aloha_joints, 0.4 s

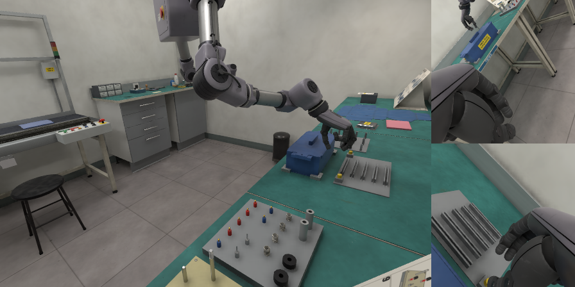R joints -21 28 98 -10 -52 64, 365 -500 124, 5 -5 -100, 73 -68 7, 31, tips 15 24 124, 23 70 126, 5 70 126, -11 40 66, -27 37 59. L joints 8 26 86 68 -96 -95, 407 324 133, 5 -10 -99, 10 99 -9, 8, tips 15 -35 124, 21 -58 125, 5 -58 125, -11 -40 66, -27 -38 59. Torso joints 645. Base. Camera -273 -985 427, 34 87 -36, 92 -39 -6
[0.140, 0.457, 1.496, 1.193, -1.672, -1.656, 0.08, 0.015, -0.035, 0.124, 0.021, -0.058, 0.125, 0.005, -0.058, 0.125, -0.011, -0.040, 0.066, -0.027, -0.038, 0.059, -0.359, 0.496, 1.708, -0.177, -0.911, 1.116, 0.32, 0.015, 0.024, 0.124, 0.023, 0.070, 0.126, 0.005, 0.070, 0.126, -0.011, 0.040, 0.066, -0.027, 0.037, 0.059, 0.645, 0.000, 0.000, 0.000]

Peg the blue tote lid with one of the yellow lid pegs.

[0.140, 0.457, 1.496, 1.192, -1.672, -1.656, 0.08, 0.015, -0.036, 0.124, 0.021, -0.059, 0.125, 0.005, -0.058, 0.125, -0.011, -0.040, 0.066, -0.028, -0.038, 0.059, -0.335, 0.518, 1.495, -0.127, -0.662, 1.034, 0.32, 0.015, 0.024, 0.124, 0.022, 0.070, 0.126, 0.005, 0.070, 0.125, -0.012, 0.040, 0.065, -0.027, 0.037, 0.059, 0.645, 0.000, 0.000, 0.000]
